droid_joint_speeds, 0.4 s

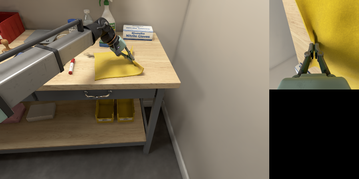R joints 28 91 170 170 -36 -68 -29, 777 -524 933, 8 -67 -74, -10 74 -67, 3. Torso joints 592. Base. Camera 45 -450 1357, 74 -11 -66, -9 -99 6

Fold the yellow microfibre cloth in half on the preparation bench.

[-0.19, -0.11, -0.047, -0.047, -0.55, 0.11, 0.43, 1.00, 0.000, 0.000, 0.000, 0.000]
